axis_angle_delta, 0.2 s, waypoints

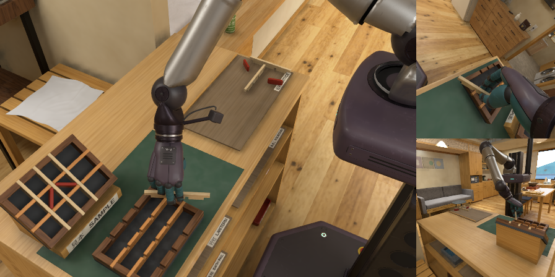R 428 261 69, 0 0 -100, -43 90 0, 5, tips 15 37 124, 24 56 126, 6 56 125, -10 42 59, -22 41 53. Base. Camera 120 689 810, 32 -61 -73, -88 -47 0

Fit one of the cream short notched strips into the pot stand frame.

position: 0.6 5.9 0.1; rotation: 0.02 -0.04 -1.00 11.0; gripper: 0.0; thumb: 0.1 0.5 -0.1; index: -0.1 -0.3 -0.1; middle: -0.1 -0.3 -0.1; ring: 0.0 0.0 0.0; little: 0.0 0.0 0.0
base: 0.0 0.0 0.0
